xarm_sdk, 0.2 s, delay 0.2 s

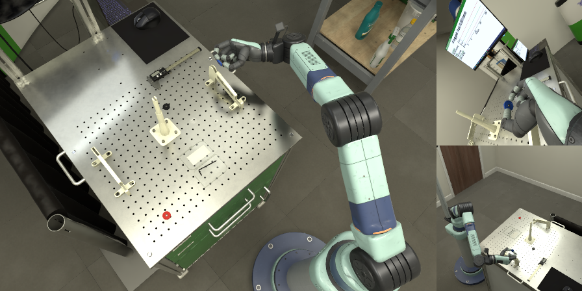R 715 -65 130, 0 99 -11, 100 -1 -6, 10, tips 17 29 107, 19 63 108, 6 45 64, -10 42 58, -22 41 52. Camera 246 349 914, 31 -27 -91, -66 -76 1
arm.set_servo_cartesian([715.4, -65.2, 129.7, -151.9, -82.6, 61.4])
arm.set_gripper_position(87)
arm.move_thumb(17.5, 29.0, 107.1)
arm.move_index(18.5, 63.1, 108.1)
arm.move_middle(6.3, 44.7, 64.3)
arm.move_ring(-10.4, 42.4, 57.5)
arm.move_little(-21.8, 41.5, 51.9)

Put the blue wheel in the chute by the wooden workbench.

arm.set_servo_cartesian([739.6, -66.7, 108.2, -63.9, -85.4, -26.6])
arm.set_gripper_position(0)
arm.move_thumb(17.1, 31.2, 105.7)
arm.move_index(19.2, 58.4, 106.1)
arm.move_middle(6.3, 44.8, 64.3)
arm.move_ring(-10.6, 42.6, 57.5)
arm.move_little(-21.2, 40.7, 52.4)
